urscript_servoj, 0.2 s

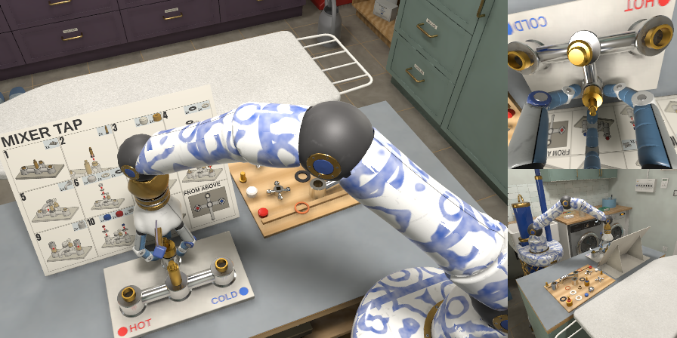R joints -49 47 -1 73 1 59 -2, 436 427 69, 0 0 -100, 64 77 0, 40, tips 0 -28 147, 24 14 146, -25 14 146. Torso joints 532. Base. Camera -121 432 853, 64 -22 -73, -35 -94 -3
servoj([-0.8611, 0.8250, -0.0196, 1.2791, 0.0139, 1.0371, -0.0397])
rq_move(184)
set_thumb([0.000, -0.028, 0.147])
set_index([0.024, 0.014, 0.146])
set_middle([-0.025, 0.014, 0.146])
set_torso([0.532])
set_base([0.000, 0.000, 0.0000])

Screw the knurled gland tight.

servoj([-0.8015, 0.8253, 0.0804, 1.2807, -0.0711, 1.0364, -0.4476])
rq_move(183)
set_base([0.000, 0.000, -0.0001])
